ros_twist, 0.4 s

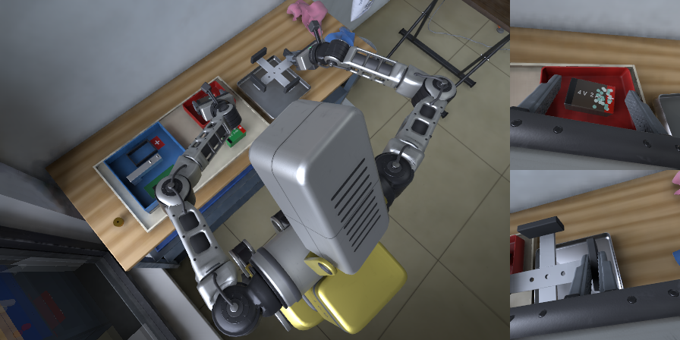R 551 -406 941, 72 6 -69, 8 -100 0, 11. L 623 -93 873, 78 -14 -61, -17 -99 1, 95. Base. Camera 112 178 1746, 22 -25 -94, -63 -78 6

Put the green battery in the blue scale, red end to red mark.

right_twist: {linear: {x: 0.000, y: 0.000, z: 0.000}, angular: {x: 0.00, y: 0.00, z: 0.00}}
right_gripper: {position: 0.000}
left_twist: {linear: {x: -0.223, y: -0.003, z: 0.066}, angular: {x: 0.01, y: 0.01, z: 0.31}}
left_gripper: {position: 0.102}
cmd_vel: {linear: {x: 0.000, y: 0.000}, angular: {z: 0.000}}
